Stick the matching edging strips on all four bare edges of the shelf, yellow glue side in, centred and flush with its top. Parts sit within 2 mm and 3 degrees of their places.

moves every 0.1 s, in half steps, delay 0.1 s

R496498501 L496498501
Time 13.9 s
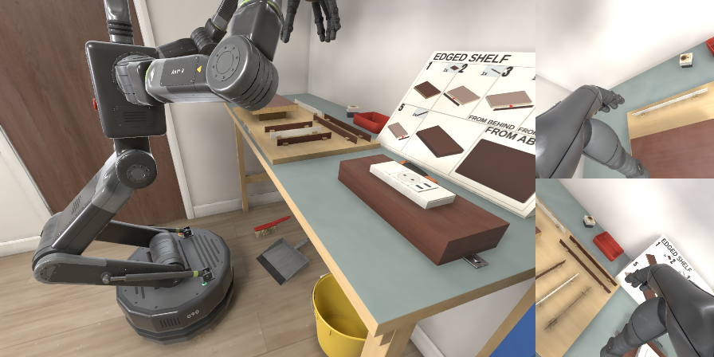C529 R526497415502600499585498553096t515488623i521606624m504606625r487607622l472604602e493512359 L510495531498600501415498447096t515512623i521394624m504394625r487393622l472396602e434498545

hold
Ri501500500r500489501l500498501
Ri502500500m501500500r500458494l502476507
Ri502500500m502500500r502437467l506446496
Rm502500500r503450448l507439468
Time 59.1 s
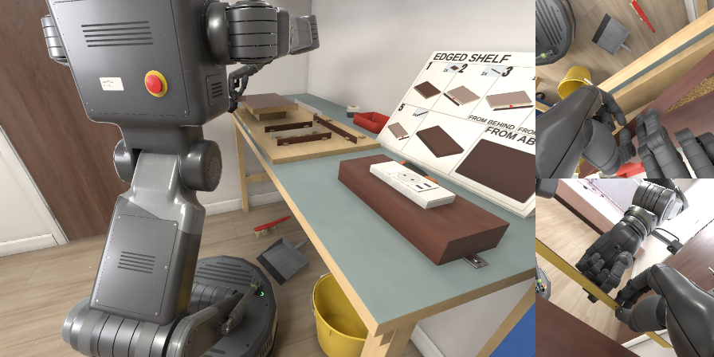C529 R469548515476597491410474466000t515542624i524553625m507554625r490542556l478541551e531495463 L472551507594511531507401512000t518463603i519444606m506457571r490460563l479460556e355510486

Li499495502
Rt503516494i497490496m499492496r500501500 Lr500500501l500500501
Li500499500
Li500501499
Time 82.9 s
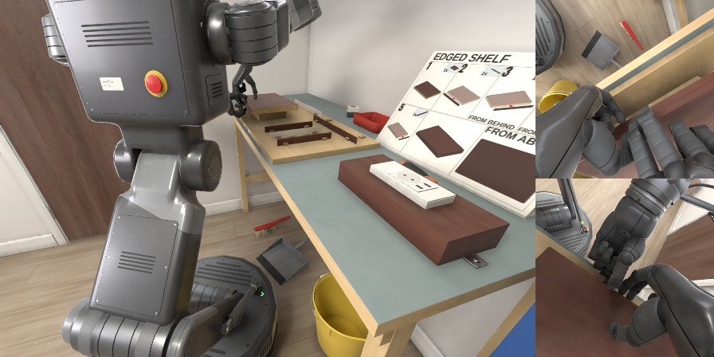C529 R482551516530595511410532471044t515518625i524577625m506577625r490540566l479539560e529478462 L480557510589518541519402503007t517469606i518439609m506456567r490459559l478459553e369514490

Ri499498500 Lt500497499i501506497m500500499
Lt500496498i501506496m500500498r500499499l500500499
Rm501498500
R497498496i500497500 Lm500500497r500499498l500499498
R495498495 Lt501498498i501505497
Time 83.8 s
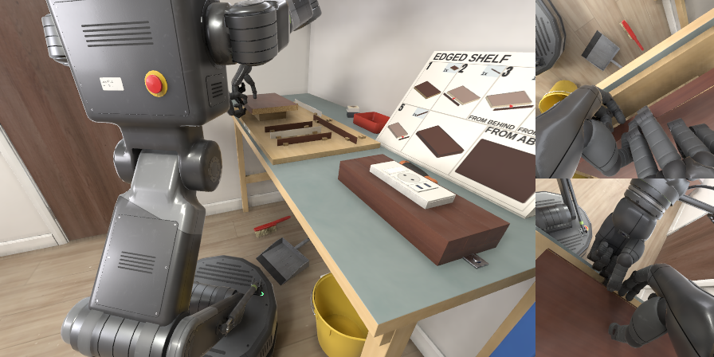C529 R481551516530595511410532471042t515518625i523574625m507575625r490540566l479539560e529477462 L479557510589518541519402503007t518469606i518439608m506456565r490458558l479459552e369514490

Rm500501500 Lr500501501
Ri500501500 Lm500500501l500500501
R500496498
hold
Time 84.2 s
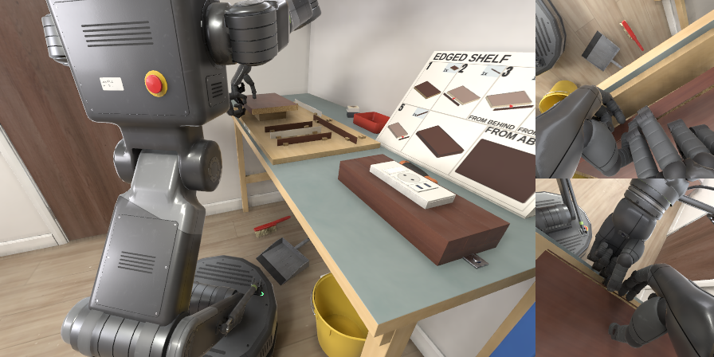C529 R480551516530595511410532471043t515518625i523575626m506576625r490540566l479539560e529477462 L479557509589518541519402503007t518469606i518439608m506456566r490459559l478460553e368514490

hold
Lt500496498i501506497m500500499r499499499l500500499
hold
Li501507497m500500497r500499498l500499498
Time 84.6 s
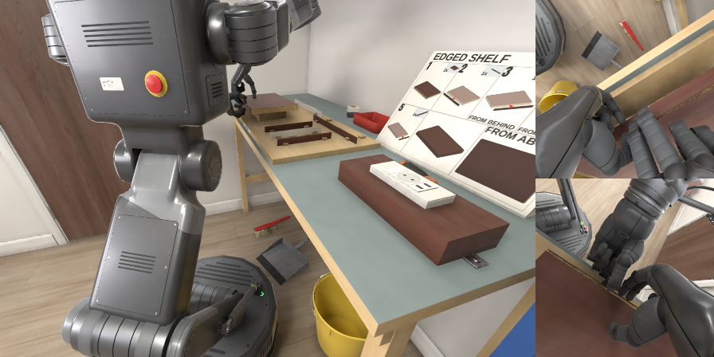C529 R480550516530595511410532471043t515518625i523575626m507576625r490540566l479539560e529477462 L479557509589518541519402503006t518469606i518439608m506456566r490458558l478459553e368514490

L500496498502500502500t500495498r500499498
L500494498t499500502i499496502m500501506r500502505l501502505
L500498498500500500500r500502506
hold
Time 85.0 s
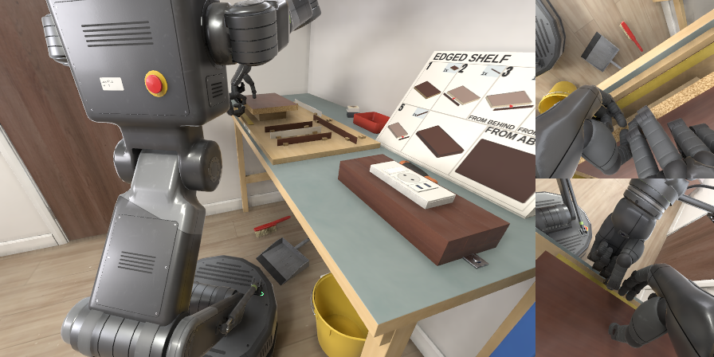C529 R480550516530595511410532471043t515518625i523575626m507576625r490540566l479539560e529477462 L479557509589519542519402502000t518464605i519444606m506456565r490458558l478459553e369513490

Lt500501500m500500502r500500502
Lm500500502r500500502l500500502
Lm500500502r500500502
Lt500501500i500499500m500500502r500500502l500500502
L491496494t500507501i499494500m500500502r500500502
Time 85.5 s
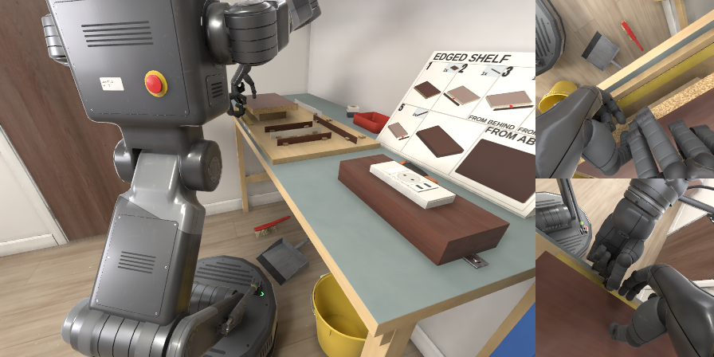C529 R480550516530595511410532471043t515518625i523575626m507576625r490540566l479539560e529477462 L479557509589518541519402503003t517466606i518439608m507457572r490459565l478461559e369514490

Ri500501500m500501500 L477494486t500509501i499491500
R500486498t500494500i500507500m500506500 L461488490t500508501
R500468500502500498500t500488500i500512500m500512500 L453482499496502503500t500504500
R500460502504500491500t500484500i500516500m500516500 L444472514495504507500t500502499
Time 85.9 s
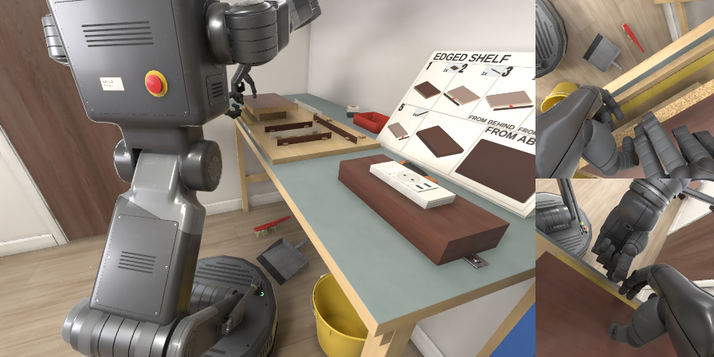C529 R480549516530595511410532471050t515515625i524580626m507579625r490540566l479539560e529477462 L474556508589519541519402503016t517475607i517431608m507457574r490459566l478461560e365513489

R500466502505500483500t500482500i500517500m500517500 L438466525494506509500
R501476504505500476500t500484499i500516499m500517500 L430462537492508512500
R501480504507500474500t500487498i501514498m500513500 L424456548490508512500
R501482506507500476500 L432458547490508512500
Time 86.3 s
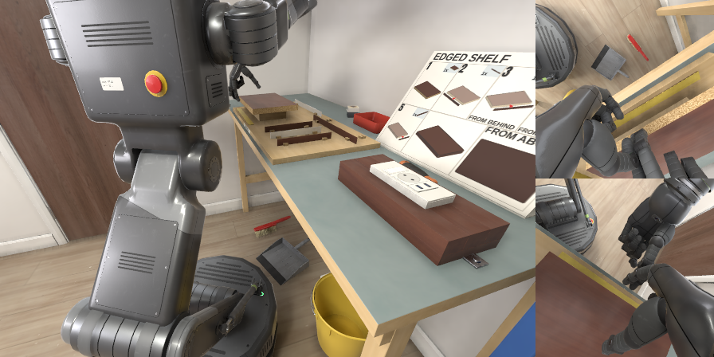C529 R481543517543589515415545473096t515491624i524604625m506603626r490540566l479539560e524470462 L459550514589528536527404507017t517476606i517430608m507457574r490459566l478461560e351501486

R503486504506500480500i500503499m500504499 L447464539492508510500
R504488501505500483500i500499501 L459472529494506509500
R504490501505500485500 L462474526495506507500e483438489
R502492502503500487500e487502505 L468476521497502507500e500382488
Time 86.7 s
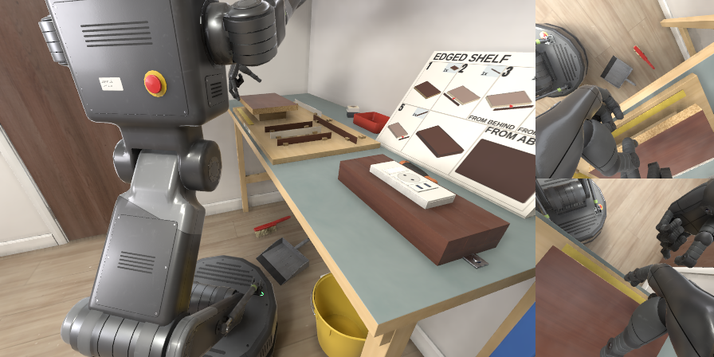C529 R481540518554582518422557474096t515488623i524606624m507607625r490540566l479539560e519467462 L450544521589535530533406511017t517476606i517430608m507457574r490459566l478461560e345494483

R502494502504500489500e493508506 L473480518499498506500e510380488
R504498499502500491500m500499500 L485490507501496504500e513428493
R504496501504500491500
R502498502502500491500
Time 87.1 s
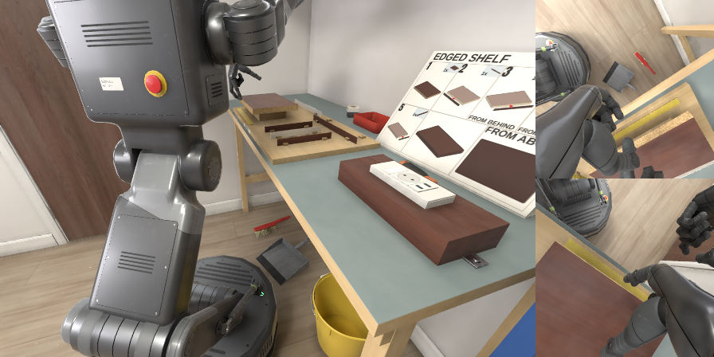C529 R482540519559578520425562476096t515488623i524604625m507606625r490540566l479539560e517468463 L446542523588536531535407511017t517476606i517430608m507457574r490459566l478461560e346478481

R502498502503500493500 L500498498
hold
hold
R501496496
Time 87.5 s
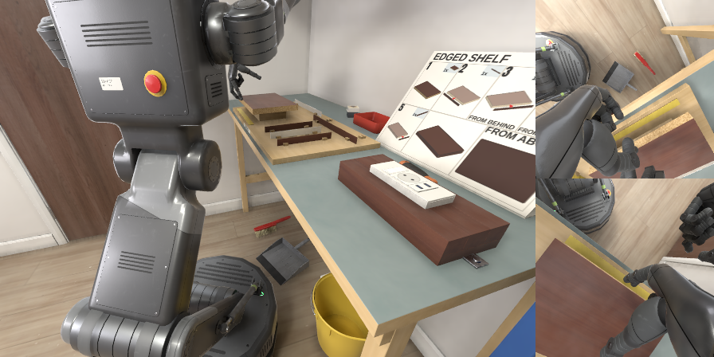C529 R482540520561576521427565476096t515488623i524604625m506606625r490540566l479539560e516467463 L446542524588537531535407511017t517476606i517430608m507457574r490459566l478461560e346478481

hold
hold
R502498498
R504498497
hold
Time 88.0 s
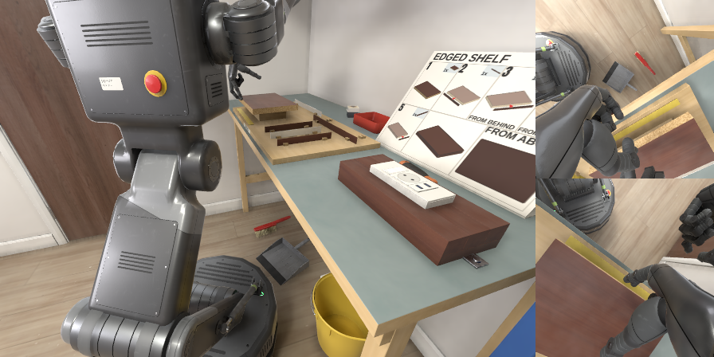C529 R482539519561576521427565476096t515488623i524604625m506606625r490540566l479539560e516467463 L446542523588537531535407511017t517476606i517430608m507457574r490459566l478461560e346478481

R503498495
hold
hold
hold
R504526499
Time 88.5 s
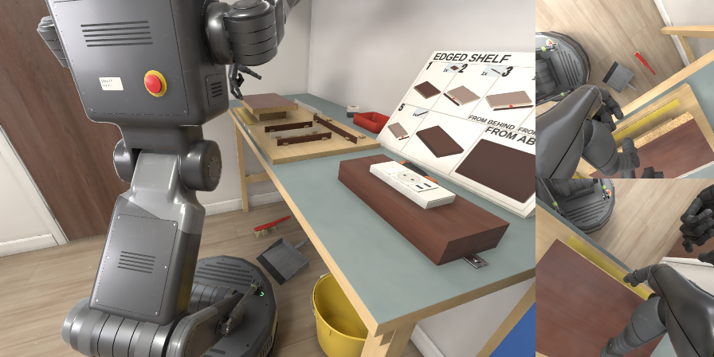C529 R482539519561576521427565476096t515488623i524604625m506606625r490540566l479539560e516467463 L446542523588537531535407511017t517476606i517430608m507457574r490459566l478461560e346478481

R504552499500500498500e501540514
R504564499e505552515
R504554499e505546513
R504542501502500500500
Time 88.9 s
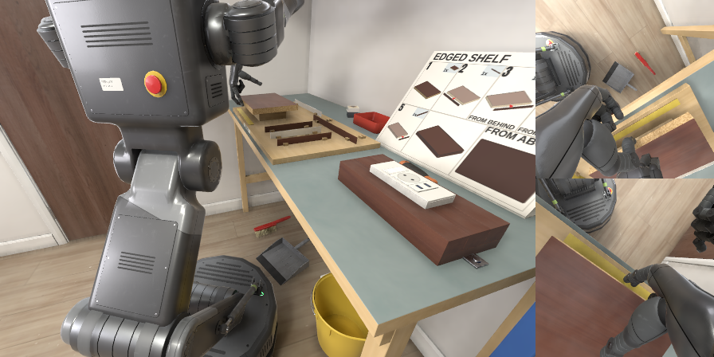C529 R483549519562576520428565476096t515488623i524604625m506606625r490540566l479539560e517474465 L446542524588537531535407511017t517476606i517430608m507457574r490459566l478461560e346478481

R504534499
R502520498 L501498496
hold
hold
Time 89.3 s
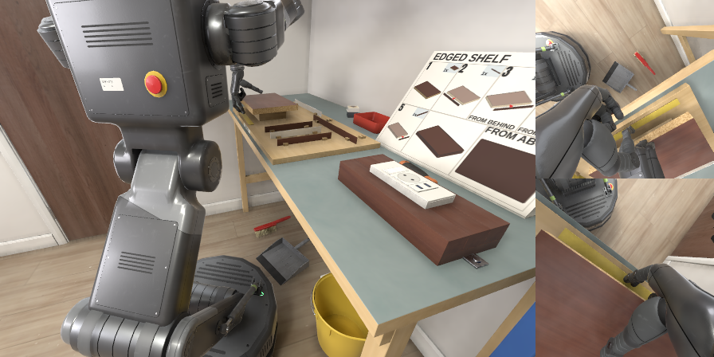C529 R483555520562576521428566476096t515488623i524604625m506606625r490540566l479539560e517477466 L446542523588537531535407511017t517476606i517430608m507457574r490459566l478461560e346478481

hold
R502498498
hold
R502500498
hold
R502500498
R502500498
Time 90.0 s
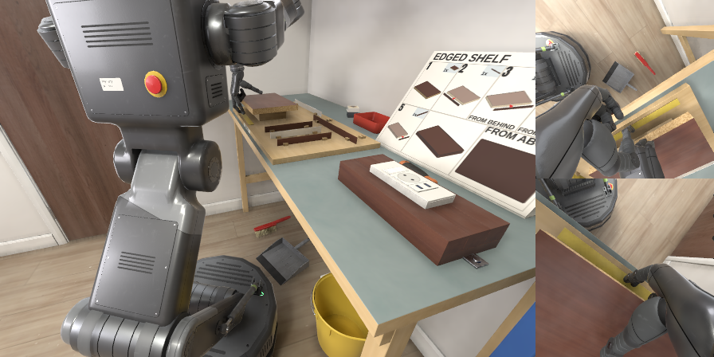C529 R483555520562576521428565476096t515488623i524604625m506606625r490540566l479539560e517477466 L446542523588537531535407511017t517476606i517430608m507457574r490459566l478461560e346478481

hold
R502500498
hold
hold
hold
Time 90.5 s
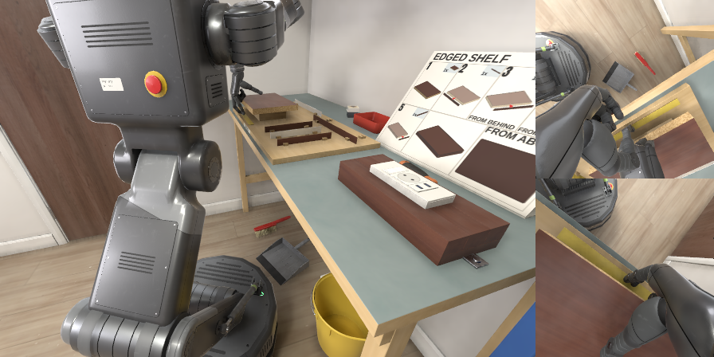C529 R483555520562576521428565476096t515488623i524604625m506606625r490540566l479539560e517478466 L446542523588537531535407511017t517476606i517430608m507457574r490459566l478461560e346478481

hold
R502502498
R502504498
R502504498
R502502498
hold
Rm500501501
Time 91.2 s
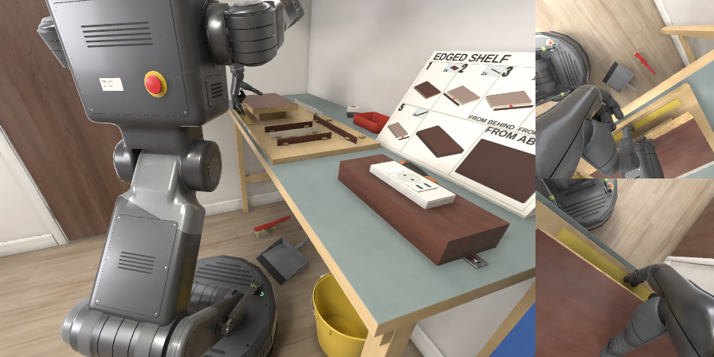C529 R483556520562576521428565476096t515488623i524604625m506604625r490540566l479539560e517478466 L446542523588537531535407511017t517476606i517430608m507457574r490459566l478461560e346478481

Rm500502501
hold
Rm500503500
Rm500504499
hold
Rm499505499
hold
R503500493
R504500489m500505500
R507500482m500506499
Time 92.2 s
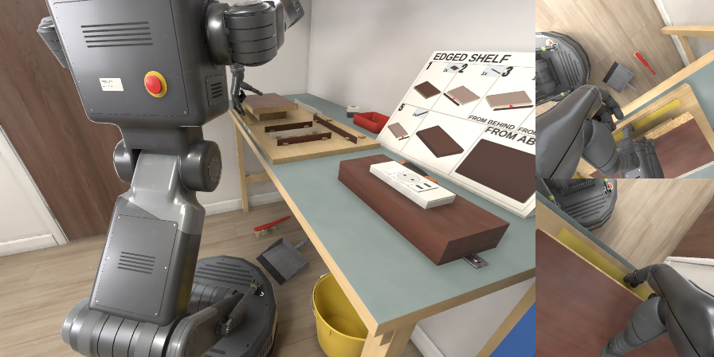C529 R483556519562576521428565476096t515488623i524604625m505605625r490540566l479539560e517478466 L446542523588537531535407511017t517476606i517430608m507457574r490459566l478461560e346478481

R509500476
R512500467m501506499
R512500459
R516500450
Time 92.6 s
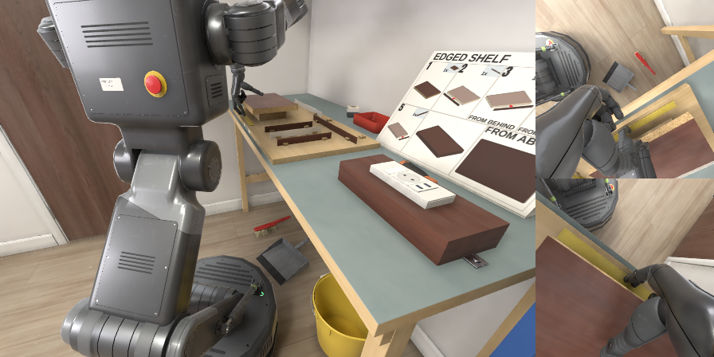C529 R484556515562576521428565477096t515488623i524604625m505606625r490540566l479539560e521475464 L446542523588537531535407511017t517476606i517430608m507457574r490459566l478461560e346478481

R517500443m502505499
R520500439
R521500434m502504500
R523500432
